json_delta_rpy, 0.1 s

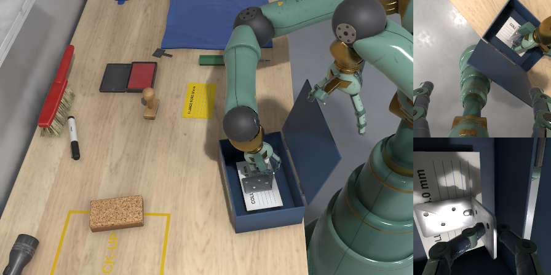R 374 -137 65, -31 20 -93, -79 50 37, 0, tips 0 -1 94, 0 6 96. L 356 -32 312, 0 0 -100, 0 -100 0, 83, tips 0 50 96, 0 -49 97. Camera 818 217 847, -40 -50 -77, -75 66 -4

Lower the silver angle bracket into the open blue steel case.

{"right": {"thumb": {"thumb_x": 0.0, "thumb_y": -1.8, "thumb_z": 0.3}, "index": {"index_x": 0.0, "index_y": 8.0, "index_z": 2.6}}}
